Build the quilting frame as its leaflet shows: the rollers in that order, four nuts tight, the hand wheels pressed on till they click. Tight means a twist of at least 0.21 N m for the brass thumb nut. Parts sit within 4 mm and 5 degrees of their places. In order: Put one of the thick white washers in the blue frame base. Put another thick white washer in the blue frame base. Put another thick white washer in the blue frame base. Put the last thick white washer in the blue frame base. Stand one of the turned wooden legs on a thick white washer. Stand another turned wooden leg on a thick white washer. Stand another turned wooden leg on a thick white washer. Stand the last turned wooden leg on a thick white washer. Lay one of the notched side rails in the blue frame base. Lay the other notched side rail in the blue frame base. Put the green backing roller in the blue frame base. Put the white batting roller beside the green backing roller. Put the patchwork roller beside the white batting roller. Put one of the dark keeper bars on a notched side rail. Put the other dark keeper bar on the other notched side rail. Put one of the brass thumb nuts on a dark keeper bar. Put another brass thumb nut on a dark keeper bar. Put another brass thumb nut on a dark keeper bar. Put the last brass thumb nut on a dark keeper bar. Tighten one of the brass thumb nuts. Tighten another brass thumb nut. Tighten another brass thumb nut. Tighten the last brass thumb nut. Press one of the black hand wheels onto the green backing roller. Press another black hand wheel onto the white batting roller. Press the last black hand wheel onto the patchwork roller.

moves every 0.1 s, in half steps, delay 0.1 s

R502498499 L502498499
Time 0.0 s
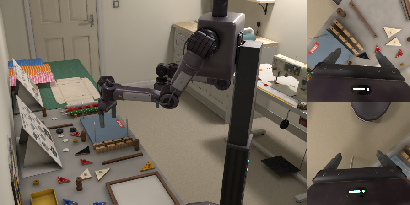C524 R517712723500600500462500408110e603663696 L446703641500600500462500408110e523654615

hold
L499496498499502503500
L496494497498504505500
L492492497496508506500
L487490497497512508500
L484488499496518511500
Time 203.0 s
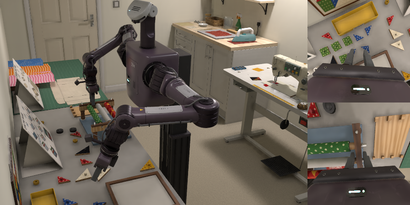C524 R408721739500600500458500591029e465614766 L448699520458591505512500599029e550629522

hold
R501498502
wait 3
R502486499
R502470499
R492454497
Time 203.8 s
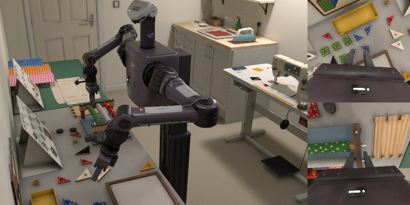C524 R408719739500600500458500591029e467613766 L448699520458591505512500599029e550629522

R478448495499502503513
R447464488497502504500
R418486482498500505500e439530499
R403500479496500506500e426536494
R399502480496500506500e426530490
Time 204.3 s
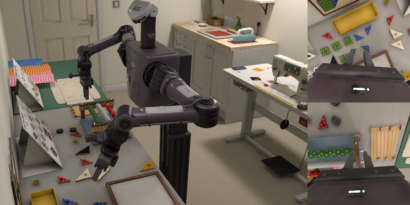C524 R394711736496600499459500591030e457618765 L448699520458591505512500599029e550629522

R402500481497500508500
R406498481496502511500
R406496481496502511500
R404500480496500511500
R403504479496500511500
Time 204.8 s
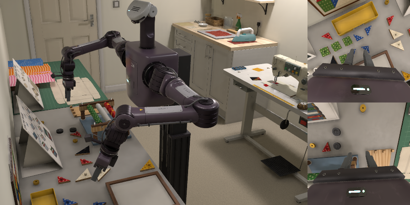C524 R365711731489599495460500591042e438625760 L448699520458591505512500599029e550630522

R405508480496502511500
R409514482496502511500
R414522484497500508500
R419536484497500508500
R428550484497502508500e448524448
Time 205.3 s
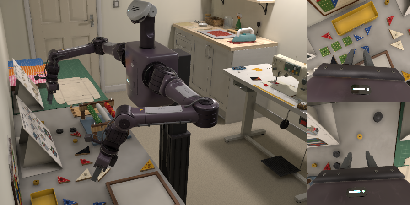C524 R339716725481598491460501592042e421633748 L448699520458591505512500599029e551630523

R447562488499502507500
R466564494499500507500
R486552498
R496532502
R502514504
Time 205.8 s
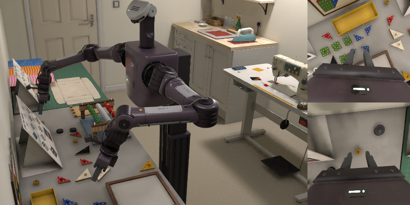C524 R328731723477597489461501592042e414639739 L448699520458591505512500599029e551629523

hold
hold
hold
hold
R504498498
hold
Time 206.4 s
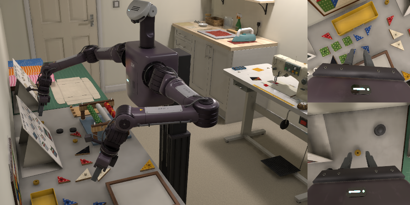C524 R328733723476597490461500592042e414639739 L448699520458591505512500599029e551629523

R502498499
hold
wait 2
R504508498
R505520497
R508536498
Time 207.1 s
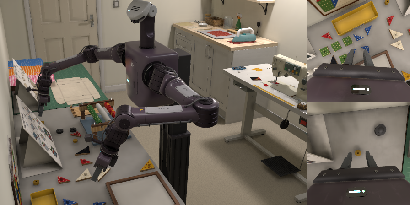C524 R328734722476597490461500592042e414640738 L448699520458591505512500599029e551629523

R508546498
R506548499
R501542497
R500530500
R502516499
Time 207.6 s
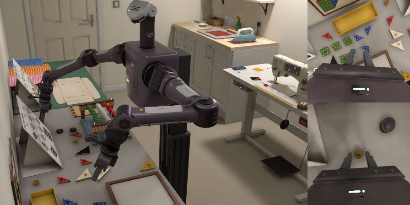C524 R329746722476597490461500592042e412645734 L448699520458591505512500599029e551629523

R504506500
hold
hold
R502498499500500500460
R502498499500500500460
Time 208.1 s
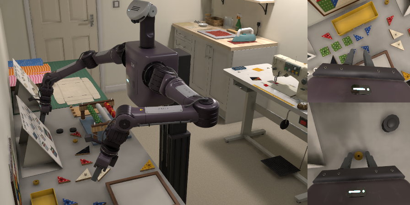C524 R329748722476597490461500592042e412646734 L448699520458591505512500599029e551629523

R502500499500500500460
R503498501500500500465
hold
hold
hold
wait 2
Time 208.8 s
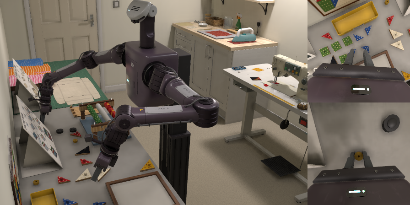C524 R329748722476597490461500592026e412646734 L448699520458591505512500599029e551629523

hold
R503484501
R502466499
R502440499
R505418497
R505404497500496500500
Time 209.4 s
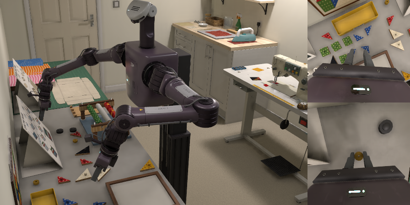C524 R329736722476597490461500592026e414640739 L448699520458591505512500599029e551629523

R513400500500492500500
R539412507500490500500
R565430515500490500500
R585450519500490500500
R598466519499488498500
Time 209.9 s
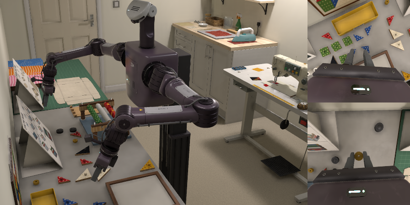C524 R341715724476596488453499588026e427629753 L448699520458591505512500599029e551629523

R604476520499486498500
R605484524499488498500
R604488522499488498500e585468536
R606492521499488498500
R605492520498488501500
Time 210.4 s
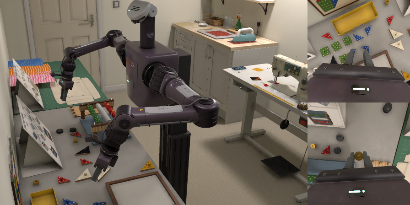C524 R370710730479597486443499582026e452619764 L448699520458591505512500599029e550630522

R603494519498490501500
R593498517499492498500
R579502517499494498500e564478500
R558502514500496500500e553486499
R538500510e535492498
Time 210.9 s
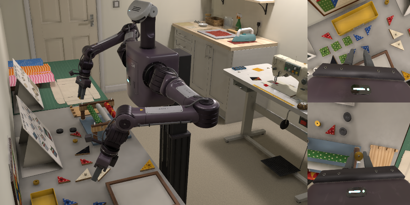C524 R393710735479596484437499578026e473611766 L448699520458591505512500599029e550630522

R525500506
R514500502
hold
R503498501
hold
hold
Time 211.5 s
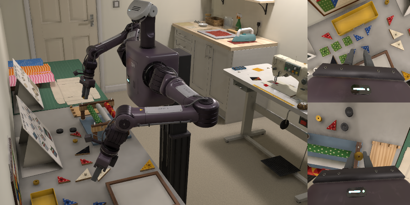C524 R397710736480597484437500578026e476610765 L448699520458591505512500599029e550629522

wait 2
R492502493
R483504484
R480506481
R481508485
R489508492
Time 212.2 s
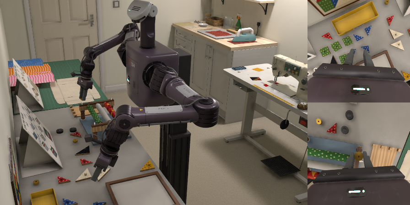C524 R392711732480597484437500578026e470612766 L448699520458591505512500599029e550629522

R498506496
R504506500
R504506500
R503506501
R502504499
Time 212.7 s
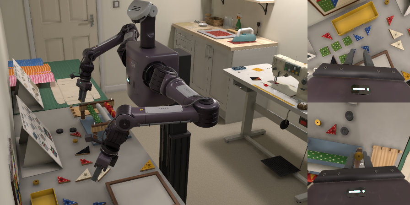C524 R392714732480597484437500578026e469612766 L448699520458591505512500599029e550629522

R502504499
R502504499
R502502499
hold
hold
R502502499
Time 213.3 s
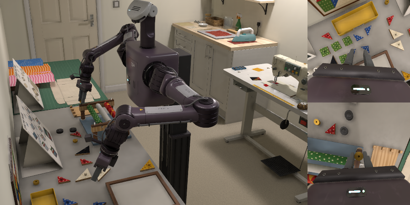C524 R392715732480597484437499578026e468612766 L448699520458591505512500599029e550629522

R502504499
R502506499
R502506499499500498516
hold
R502500499498500501500
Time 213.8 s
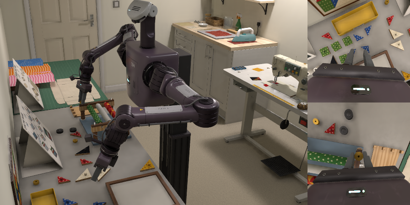C524 R392716732481597484437500578026e467613766 L448699520458591505512500599029e550629522

hold
hold
hold
hold
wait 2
R502484504 L492504506
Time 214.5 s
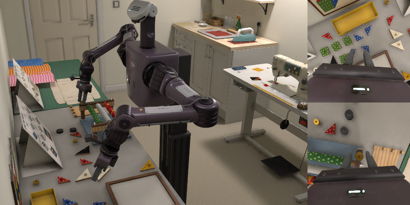C524 R392716731480597483437500578042e467613766 L448699520458591505512500599029e550629522

R500470500 L480508514500502500513
R490462471499496503500 L462516527500506500500
R477460440495490504500 L446524540500508500500
R468464420495486507500e470522502 L434528548501512502500
R463470411491482509500 L426530550501514502500
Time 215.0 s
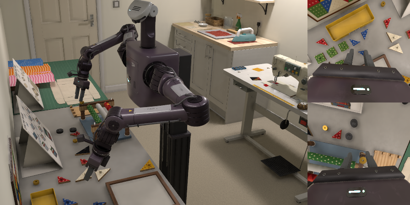C524 R387707720478595480432500573042e465614766 L435704528458591508519500598042e536624516

R463472411489480510500 L427530551501514502500
R467474414489482510500 L427526551499516503500e398482488
R469474415491484509500 L429526550499518503500e399484494
R470478421492486506500 L429528550501518502500e398492501
R477484440495492504500 L429532550501516502500e402502508
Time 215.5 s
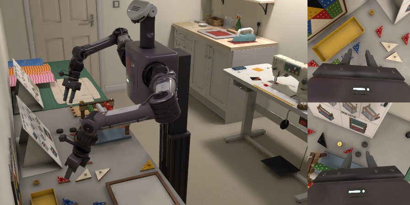C524 R377700696475591467421500561042e451619764 L414713543460590515534500594042e508620513

R486488462 L429532550501518502500e404506514
R496492482e481510494 L432530551501518502500e406510522
L430528552500518504500
L429530550499516503500
L425528548501516502500
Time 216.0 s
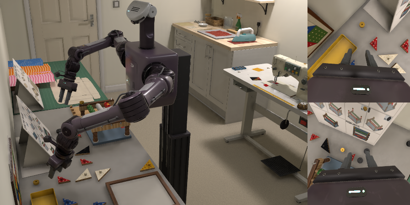C524 R375699691474591467420500560042e448621763 L393722557461590522549500587042e483623520

L428532549501514502500
L428530549501512502500
L432526547501512502500
L439522543499508503500
L457516530499504503500
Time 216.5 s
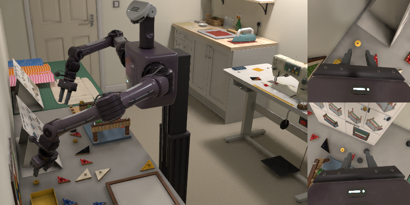C524 R375699691474591467420500560042e448621763 L373731570464589527559500581042e462631534

L476510519
L490504507500500500500
hold
hold
hold
hold
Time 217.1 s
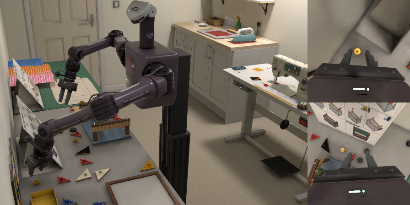C524 R375699691474591466420500560042e448621763 L369733573464589527560500580042e459633538

hold
L504498498
L505498497
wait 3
L502506499
L500518500
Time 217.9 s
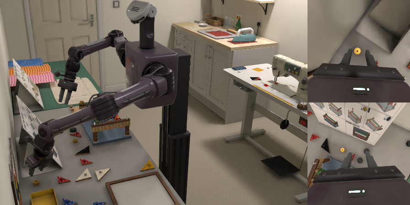C524 R375699691474591466420500560042e448621763 L369733573464589527560500580042e459633538

L499536498
L499546498
L499546498
L500540500501500502500
L503528501
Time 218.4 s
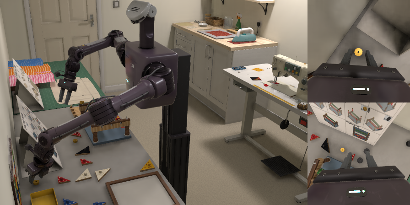C524 R375699691474591466420500560042e448621763 L368745573464589527560500580042e457641542

L504516500
hold
L504500500
L503498501500500500460
L502500499500500500460
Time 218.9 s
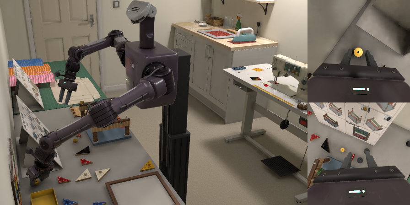C524 R375699691474591466420500560042e448621763 L368747573463589527560500580042e456642543

L504500498500500500460
L504500498500500500460
hold
hold
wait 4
L504484498
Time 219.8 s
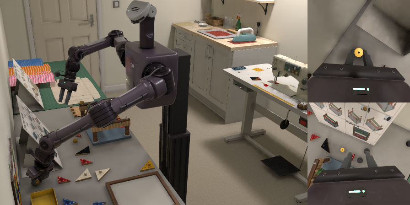C524 R375699691474591466420500560042e448621763 L368747573464589527560500580026e456642543

L504468498
L502442499
L503420501500502500500
L500404500500506500500
L503400501500512500500
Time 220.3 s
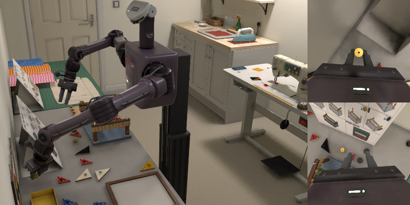C524 R375699691474591466420500560042e448621763 L368733573464589527561500579026e459632538

L508400507500514500500e505436488
L515404517502516499500
L527420538502518499500
L541438560500518500500
L550458574500518500500
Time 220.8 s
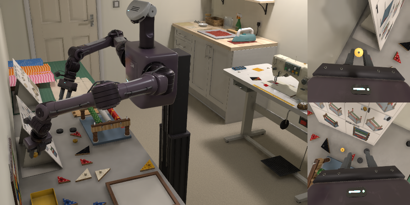C524 R375699691474591466420500560042e448621763 L372708579468589533572500570026e462617534

L553472581500520500500
L557484584500522500500
L558492583502522499500
L560498582502522499500
L560500582500522500500
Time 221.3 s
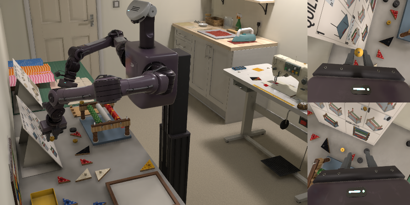C524 R375699691474591466420500560042e448621763 L387703602475589538584500554026e462614535

L559500585500522500500
L560498586500522500500e476494528
L559496585500520500500e475492530
L559496585502520499500
L559500585502520499500
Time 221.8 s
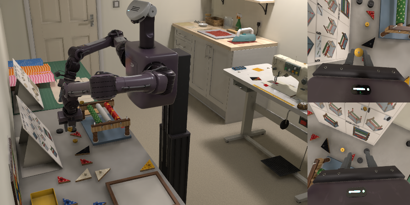C524 R375699691474591466420500560042e448621763 L403703626484589542593500536026e456613542

L559502585500518500500
L559502585500516500500
L557502584500514500500
L552510575500512500500
L543516561501510502500
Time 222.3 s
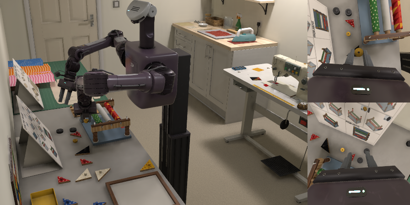C524 R375699691474591466420500560042e448621763 L419704650491589544598500520026e447615555

L528518540
L517516521502502499500
L509512509
L506508504
L505504502
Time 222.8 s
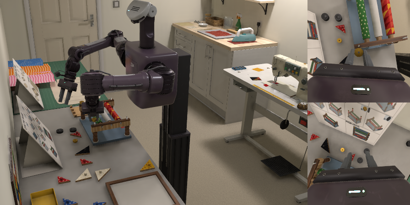C524 R375699691474591466420500560042e447621763 L424709659493589545599500516026e445618560

hold
hold
hold
L499500507
L496500520
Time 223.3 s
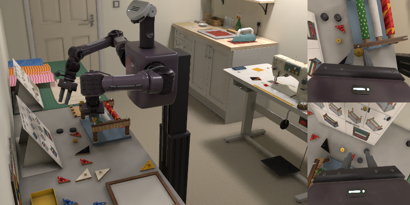C524 R375699691474591466420500560042e448621763 L424709660493589545599500516026e444619560

L496504524498500501500
L497506521
L502506513501500502500
L503506501
L504506498
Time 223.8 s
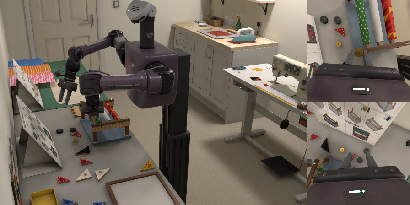C524 R375699692474591466420500560042e448621763 L423711664492589545599501516026e443620565

L504506498
L504506498
L504506498
L504506498
L504506498
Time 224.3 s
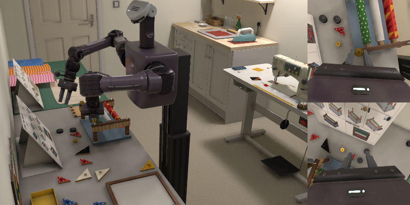C524 R375699691474591466420500560042e447621763 L423713664492589545599500516026e443622565

hold
hold
hold
L504502498
L504504498
L504504498
